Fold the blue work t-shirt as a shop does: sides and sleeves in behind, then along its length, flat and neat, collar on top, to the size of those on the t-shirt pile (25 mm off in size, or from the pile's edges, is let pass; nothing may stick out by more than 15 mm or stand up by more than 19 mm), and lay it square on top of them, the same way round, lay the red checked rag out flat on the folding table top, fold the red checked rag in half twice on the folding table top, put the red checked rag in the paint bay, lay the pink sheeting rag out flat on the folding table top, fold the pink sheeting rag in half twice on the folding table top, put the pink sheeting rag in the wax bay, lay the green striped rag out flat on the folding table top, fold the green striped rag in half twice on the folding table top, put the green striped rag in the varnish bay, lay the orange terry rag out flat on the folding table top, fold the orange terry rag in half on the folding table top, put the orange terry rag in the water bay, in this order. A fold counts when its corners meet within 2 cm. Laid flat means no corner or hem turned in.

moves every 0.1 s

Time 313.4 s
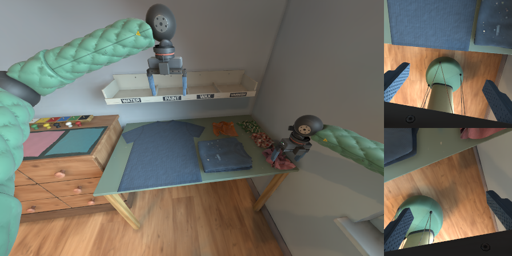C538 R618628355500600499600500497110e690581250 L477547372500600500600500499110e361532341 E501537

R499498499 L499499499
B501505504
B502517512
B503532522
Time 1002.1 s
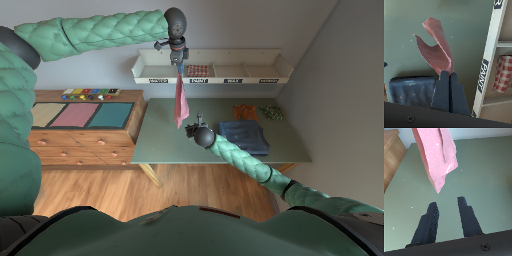C553 R499642371475560576595501530030e619659280 L486583411503597523517477596002e369533349 E500552

L502498498498499505500
L501498499497499507500
L501498499496499508500
L501498499496499508500
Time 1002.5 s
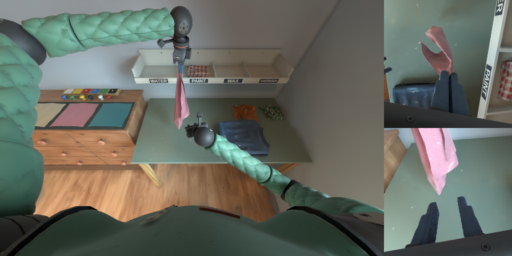C553 R499642371475560576595501530030e618659280 L486583411492598518518484597002e373530352 E500552

L500499499497499508500
L500499498497499507500e517494508
L500498498496499507500
L500497498496499507500
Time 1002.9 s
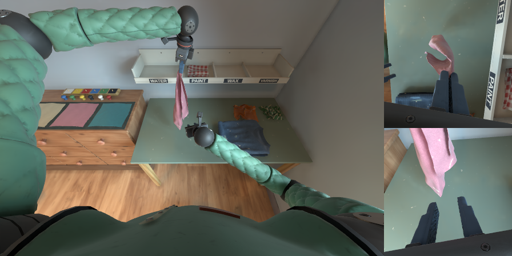C553 R499642370475560576595501530030e618659280 L486583411482598512518491598002e379527354 E500552

L501499498497499506500
L500499499498500505500
L500499499
hold
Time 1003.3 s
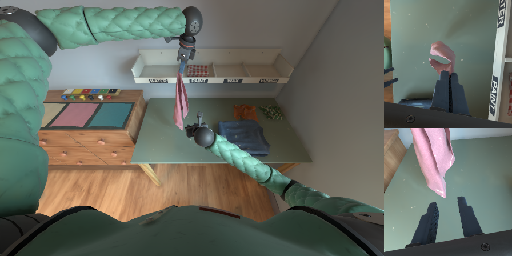C553 R499642370475560576595501530030e618659280 L486583411476597510518495598002e383525356 E500552

hold
hold
hold
hold
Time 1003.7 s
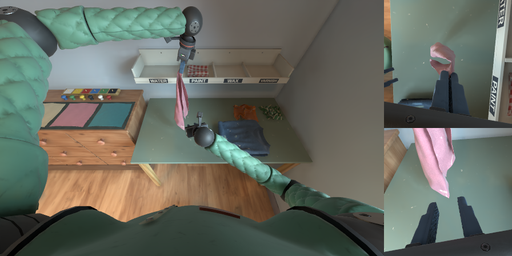C553 R499642370475560576595501530030e618659280 L486583411476597510518495598002e383525356 E500552

hold
hold
hold
hold
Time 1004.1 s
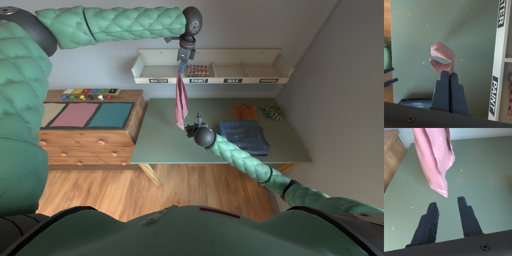C553 R499642370475560576595501530030e618659280 L486583411476597510518495598002e383525356 E500552

hold
hold
hold
hold
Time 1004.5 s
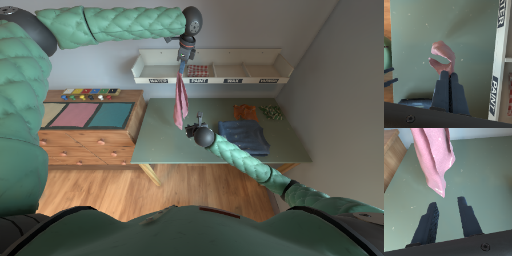C553 R499642370475560576595501530030e618659280 L486583411476597510518495598002e383525356 E500552

hold
hold
hold
hold
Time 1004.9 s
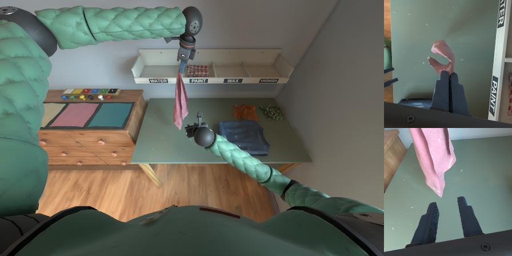C553 R499642370475560576595501530030e618659280 L486583411476597510518495598002e383525356 E500552

hold
hold
hold
hold
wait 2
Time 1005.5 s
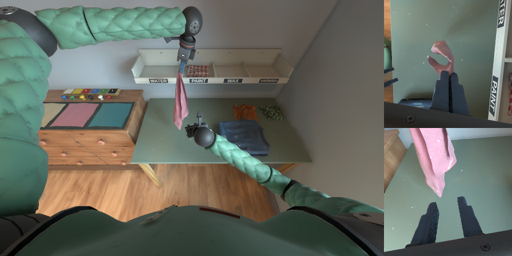C553 R499642370475560576595501530030e618659280 L486583411476597510518495598002e383525356 E500552

hold
hold
hold
hold
